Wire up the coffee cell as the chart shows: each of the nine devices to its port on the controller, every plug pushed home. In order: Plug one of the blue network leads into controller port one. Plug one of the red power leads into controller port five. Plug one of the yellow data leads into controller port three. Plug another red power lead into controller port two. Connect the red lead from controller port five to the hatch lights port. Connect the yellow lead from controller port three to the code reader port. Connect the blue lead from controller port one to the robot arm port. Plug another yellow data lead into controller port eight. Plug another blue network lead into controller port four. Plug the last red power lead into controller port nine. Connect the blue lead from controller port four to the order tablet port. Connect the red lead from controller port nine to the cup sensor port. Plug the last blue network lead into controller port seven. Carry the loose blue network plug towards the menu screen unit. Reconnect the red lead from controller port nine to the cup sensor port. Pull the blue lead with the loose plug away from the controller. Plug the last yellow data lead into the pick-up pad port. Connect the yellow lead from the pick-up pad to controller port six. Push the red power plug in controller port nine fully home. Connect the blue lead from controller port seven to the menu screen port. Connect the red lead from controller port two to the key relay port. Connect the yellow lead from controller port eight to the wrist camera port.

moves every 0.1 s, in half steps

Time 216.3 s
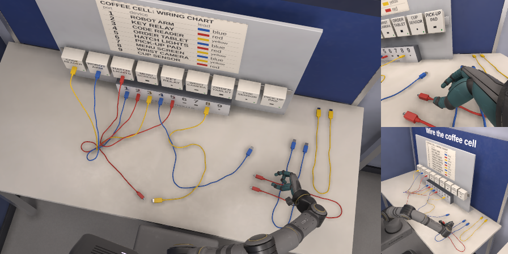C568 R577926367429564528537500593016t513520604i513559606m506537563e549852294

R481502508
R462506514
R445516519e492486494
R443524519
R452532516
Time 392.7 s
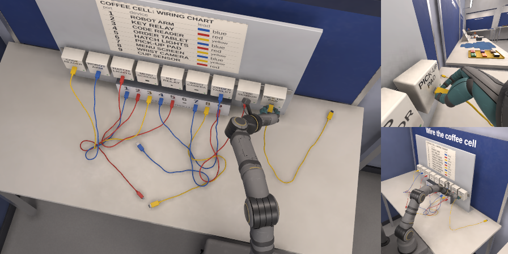C568 R570890423517564575597503475004t514528604i513552605m506537553e548835320

hold
R502500501
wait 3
Rt503512497i502487496
Rt501503499i501496499
Rt500499500i500501500
Ri500501500
Rt501499500i500502500
Rt501498500i500502500
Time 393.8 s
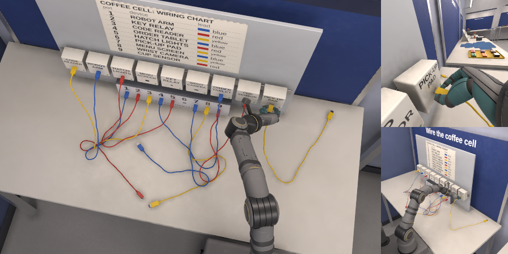C568 R570890423517564575597504475008t514526604i513554606m506537553e548835320

Rt501496500i500504500
Rt500497500
Rt499497500i500502500m500499504
Rm500500505
R501500498m499500505
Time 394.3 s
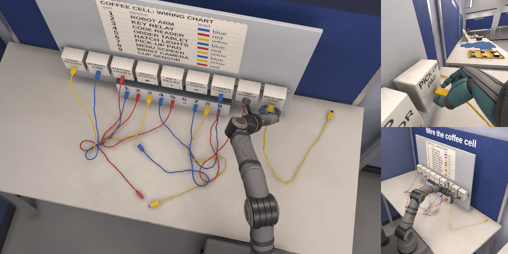C568 R570890423517564575597504475013t514522604i513558606m506537557e548835320

R502500494498496499500m499500505
R500502490498494496500t499499500m500500504
R501502488498494496500m500499503
R503500490498494496500m500500502
hold
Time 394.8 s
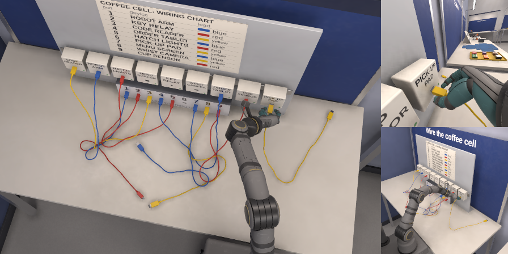C568 R570890421516564575598501478014t513521604i513558606m505536562e548834318

hold
R501500498
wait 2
R500500497t500503500i500496500
R498502496t500504500i500494500
Rt500504500i500494500
Rt500504501i500494500
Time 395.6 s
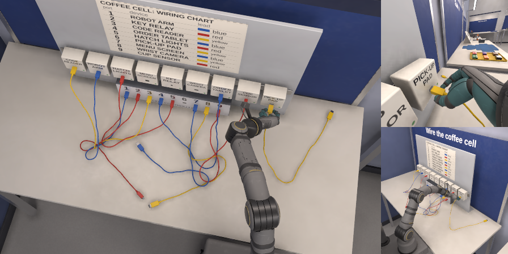C568 R570891420516564575598501479009t513523604i513554606m505537562e548833317

Ri501494500
Rt500500499i500497499
Rt500507498i501491497m500500499
Rt501514495i502485494m500500497
Rt502519493i504482492
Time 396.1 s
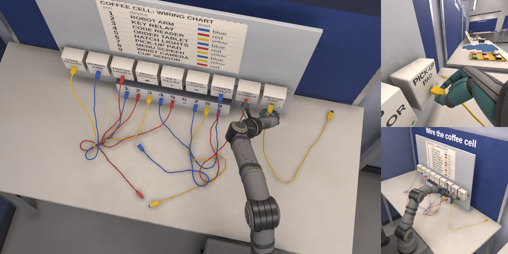C568 R570891420516564575598501479006t513525604i513550606m505537561e548833317

Rm500500497
R502496501i502481492m500500497
R502494504t501516495
R502494504t501517494i496480491m500500497
R500494503
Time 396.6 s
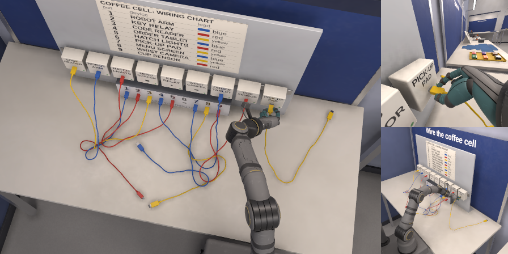C568 R570890420516565575598501478005t513526604i519550606m505537557e548833317

hold
Rt505518494i503482493m500500498
hold
hold
R500500500502504504500t506525489i505475488m500501498
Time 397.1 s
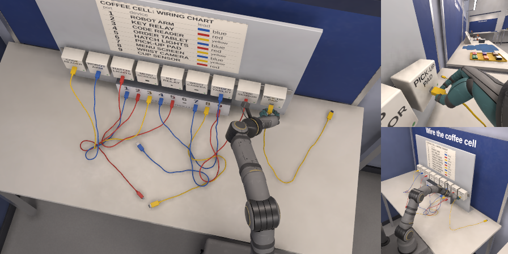C568 R570890420516564575598501479005t512526604i513550605m505537554e548833317

R496502502502508507500t506527488i506474487
R496502505502508507500t506528487i506473486
R498502509
R500500513
R502500514t507527488
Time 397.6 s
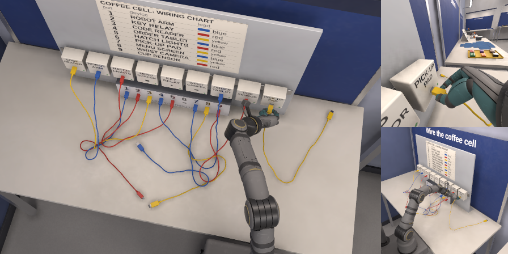C568 R569890421517564575597504475005t511527604i513550605m505538552e548834319

R502500517
R503502520
hold
hold
hold
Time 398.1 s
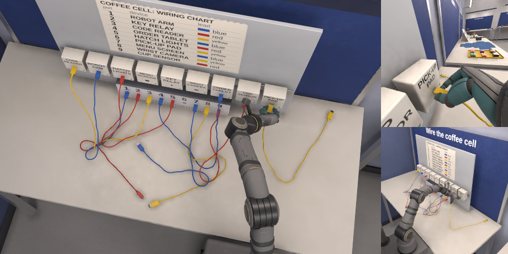C568 R570890422517564575597504474005t515527604i513550605m505538552e548835320

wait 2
Rt503524490i505475488
R501500506t503523491i505477490
Rt502521492i504478491
Rt502520492i504479491
R502502504t502519493
Ri504479491
Rt502518494i504480492
hold
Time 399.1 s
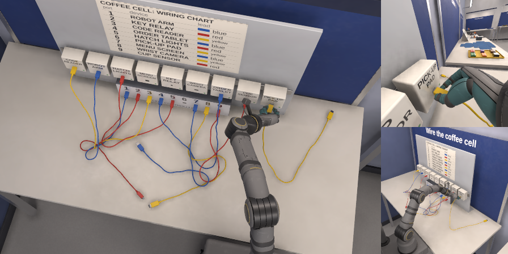C568 R570890422517564575597504475005t514526604i513550606m505538552e548835320

hold
R502500501500500500500
hold
hold
hold
R502500501
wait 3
Rt501514496i502486495
Rt500504499i500496499
Rt500499500i500501500
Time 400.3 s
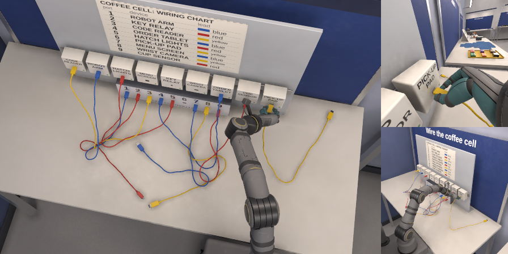C568 R570890422517564575597504475006t514525605i513550606m505538552e548835319

Rt500499500i500501500
Rt500498500i500501500
Rt501498500i500502500
Rt500495499i500507499m500500502
Rm500499504
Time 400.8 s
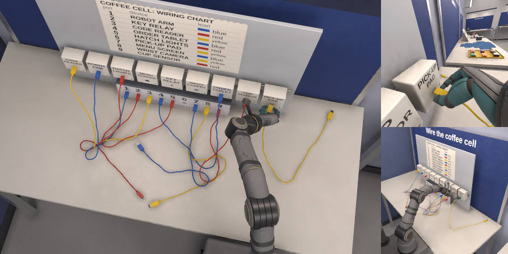C568 R570890422517564575597504475012t514522605i513554606m505538553e548835320

Rt499498500i500504500m500497505
Rt499500500m500499506
R501500498m500500505
R499500494500496497500i500499500m500500502
R498502493498494496500m500500502
